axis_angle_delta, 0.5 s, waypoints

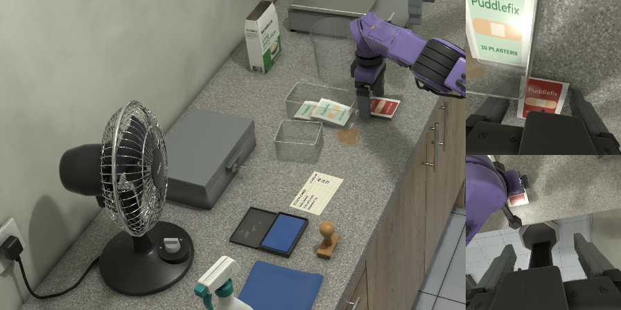R 472 -127 259, 0 0 -100, 0 -100 0, 94. L 575 -45 20, 0 0 -100, 0 -100 0, 90. Camera 6 1448 1229, 43 -63 -64, -88 -45 -15

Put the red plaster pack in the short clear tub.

right position: 0.0 0.0 0.0
left position: 0.2 -0.1 -0.9; rotation: -0.02 0.81 -0.59 0.1
